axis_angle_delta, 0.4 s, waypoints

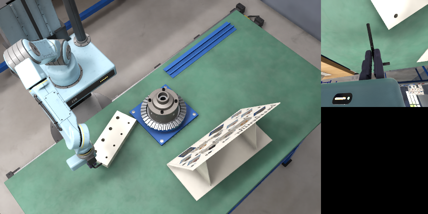R 585 -186 116, 17 -2 -99, 10 100 0, 6. Base. Camera 1176 -290 1453, -39 30 -87, 66 75 -4

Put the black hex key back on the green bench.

position: 1.2 -4.3 -3.1; rotation: 0.08 1.00 0.05 27.7; gripper: 0.0
